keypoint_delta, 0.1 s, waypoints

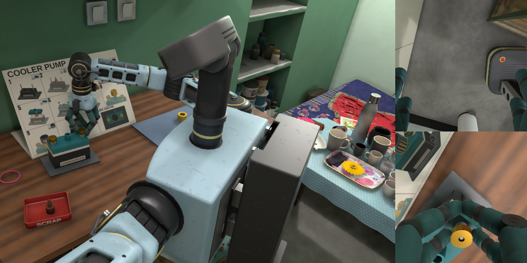R -305 696 1032, 0 100 1, 98 0 -21, 0, tips 18 -5 130, 19 6 130, -19 18 131, -19 -17 130. L -400 590 313, 0 100 0, 44 0 90, 112, tips 19 66 131, 19 -66 131, -19 -66 131, -19 66 131. Base. Camera 811, 6 55 84, 99 -11 0

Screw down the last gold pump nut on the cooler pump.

R504499498502501506499501496t500508496i500487493m500485494r500515494 L500500500500500499500500499 B500500500
